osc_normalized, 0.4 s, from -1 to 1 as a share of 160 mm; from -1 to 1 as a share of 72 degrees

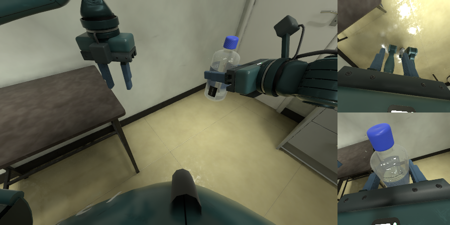R 458 -101 263, 77 53 -35, 57 -82 0, 63. L 412 170 239, 0 0 -100, -1 -100 0, 42. Base. Head 5 45. Camera 111 7 442, 70 6 -71, 9 -100 0

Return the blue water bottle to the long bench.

[0.000, 0.000, 0.000, 0.000, 0.000, 0.000, 0.03, 0.000, 0.000, 0.000, 0.000, 0.000, 0.000, 0.23, -0.206, -0.407, -0.191, 0.000, 0.000]
